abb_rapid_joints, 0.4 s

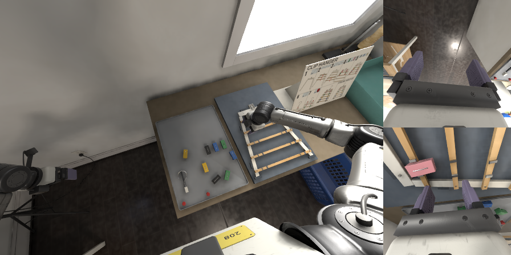R joints 31 66 -65 103 60 -66 -53, 392 -408 70, 1 0 -100, -100 -2 -1, 60. L joints 3 68 -11 112 67 -91 24, 386 471 211, 0 0 -100, 0 -100 0, 94. Torso joints 517. Base. Head -18 69. Camera 213 -17 801, 35 -11 -93, -31 -95 0
T_ROB_R: MoveAbsJ [31.0,65.9,-64.9,102.5,60.3,-65.9,-53.1], vmax, fine, tool0;
T_ROB_R: g_MoveTo 60.2;
T_ROB_L: MoveAbsJ [2.7,67.9,-11.0,111.8,66.6,-91.1,24.3], vmax, fine, tool0;
T_ROB_L: g_MoveTo 94.0;
Set_torso [517.3];
Set_base [0.0,0.0,0.0];
Set_head [-18.0,68.7];

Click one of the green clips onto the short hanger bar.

T_ROB_R: MoveAbsJ [31.1,57.8,-69.0,112.8,50.4,-73.7,-36.0], vmax, fine, tool0;
T_ROB_L: MoveAbsJ [2.7,67.9,-10.9,111.9,66.6,-91.1,24.3], vmax, fine, tool0;
Set_base [0.0,-0.1,0.0];
